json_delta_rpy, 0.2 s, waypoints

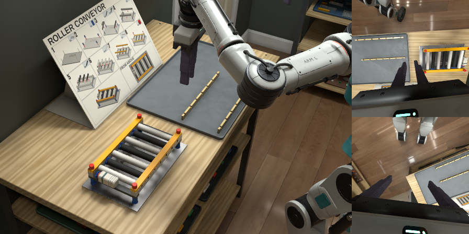R 439 33 1103, 0 0 -100, 0 100 0, 128. L 322 547 1018, 1 1 -100, -60 80 0, 27. Base. Camera -530 1118 1732, 65 -41 -64, -51 -86 4

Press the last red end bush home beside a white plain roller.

{"right": {"position": {"x": 0.1, "y": 0.2, "z": 0.0}, "rotation": {"roll": 0.0, "pitch": -0.1, "yaw": 0.0}}, "left": {"position": {"x": -5.8, "y": -14.3, "z": 10.0}, "rotation": {"roll": -0.7, "pitch": 0.7, "yaw": -0.1}}, "base": {"forward": -0.2, "left": 0.0, "turn_left": 0.0}}
